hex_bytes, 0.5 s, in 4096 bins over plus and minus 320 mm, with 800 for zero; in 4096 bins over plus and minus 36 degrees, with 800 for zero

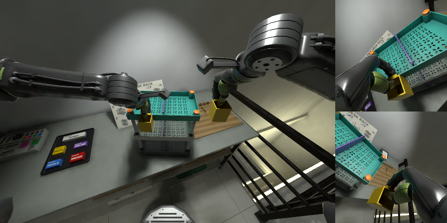R 182 242 317, 13 99 0, 0 0 100, 5, tips 16 36 124, 24 55 126, 7 56 125, -10 43 56, -22 42 51. L -92 337 343, 2 100 4, 3 4 -100, 4, tips 16 -35 124, 25 -53 125, 9 -54 125, -10 -43 56, -22 -42 51. Base. Head 0 43. Camera 687, 0 68 73, 100 0 0

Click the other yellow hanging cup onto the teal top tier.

7FF800800800800800FFF8008008008008008008008008008008008008008008008067FB7B9800800800FFF7FF7FA7FB8008008007FA7FF7FA800800800800800800800800800800800
